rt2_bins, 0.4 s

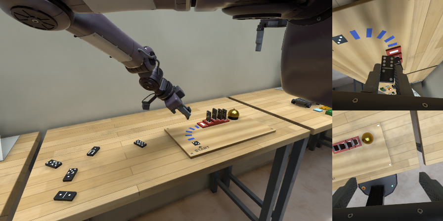R 481 -174 337, 0 0 -100, 0 -100 0, 110. L 462 185 112, 22 -65 -73, 95 -1 30, 24. Base. Camera -148 397 379, 91 -19 -38, -22 -98 -2

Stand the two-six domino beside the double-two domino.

0 128 128 128 128 128 128 0 151 88 115 110 175 156 207 128 128 128
